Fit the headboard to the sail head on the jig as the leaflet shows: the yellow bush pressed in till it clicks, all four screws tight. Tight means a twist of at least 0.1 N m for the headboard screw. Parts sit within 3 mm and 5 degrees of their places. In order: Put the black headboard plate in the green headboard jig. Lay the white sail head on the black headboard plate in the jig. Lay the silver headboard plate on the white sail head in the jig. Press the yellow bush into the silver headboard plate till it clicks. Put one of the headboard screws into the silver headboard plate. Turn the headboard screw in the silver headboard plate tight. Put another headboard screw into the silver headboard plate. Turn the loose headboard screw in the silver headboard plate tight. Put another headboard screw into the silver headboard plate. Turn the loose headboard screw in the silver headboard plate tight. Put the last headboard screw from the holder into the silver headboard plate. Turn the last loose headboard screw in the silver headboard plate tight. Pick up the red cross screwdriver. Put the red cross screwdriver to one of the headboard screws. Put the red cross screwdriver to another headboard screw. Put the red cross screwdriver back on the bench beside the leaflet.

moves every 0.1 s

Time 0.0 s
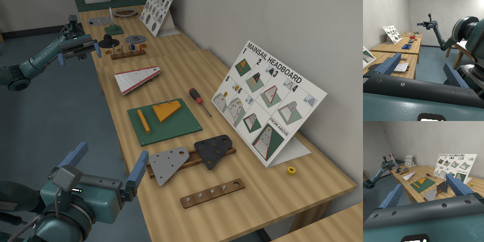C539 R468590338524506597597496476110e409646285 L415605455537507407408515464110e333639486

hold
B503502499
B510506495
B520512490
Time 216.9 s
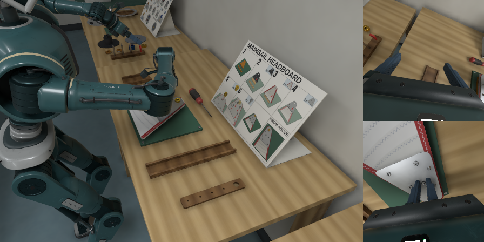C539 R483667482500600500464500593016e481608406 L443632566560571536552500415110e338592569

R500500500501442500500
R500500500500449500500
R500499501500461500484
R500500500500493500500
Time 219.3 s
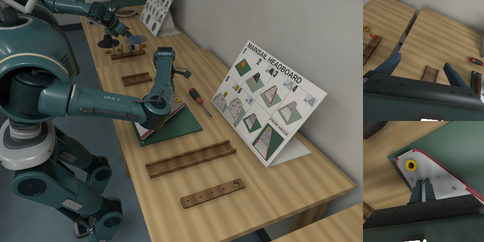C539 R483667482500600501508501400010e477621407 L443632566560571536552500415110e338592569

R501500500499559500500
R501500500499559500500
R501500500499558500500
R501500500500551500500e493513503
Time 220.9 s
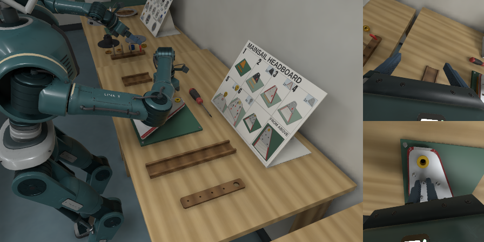C539 R483667482500600500573500431016e479617406 L443632566560571536552500415110e338592569

R500499500500441500500
R500500500500441500500
R500500500501441500500
R500500500501441500500
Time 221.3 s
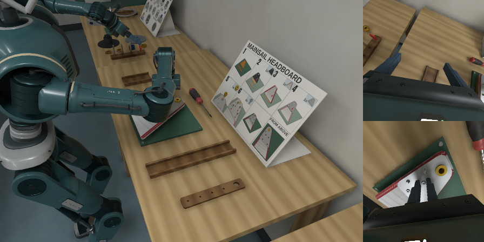C539 R483667482500600500599500514016e480613406 L443632566560571536552500415110e338592569

R500499500501441499500
R500500500501441499500
R500500500500441500500
R500500500500441500500
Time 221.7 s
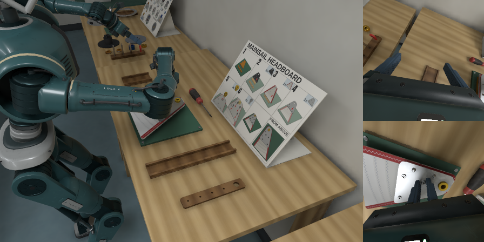C539 R483667482500600500551500586016e481610406 L443632566560571536552500415110e338592569

R500500500500441500500
R500500500500441500500
R500500500501441500500
R500500500501441500500
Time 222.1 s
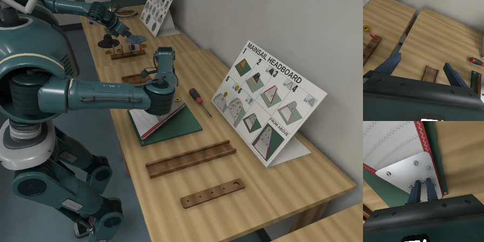C539 R483667482500600500464500593016e482607406 L443632566560571536552500415110e338592569

R500499500501442500500
R500500500500449499500
R500500500500458499500
R499500501500476500500
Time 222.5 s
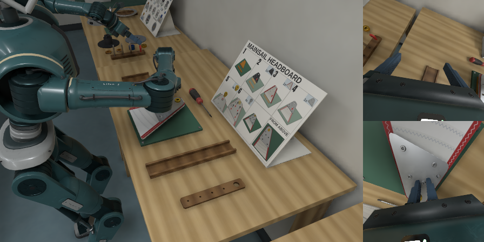C539 R483667482500600500409500542016e482605406 L443632566560571536552500415110e338592569

R500500500500492500500
hold
hold
R500500500500518500484
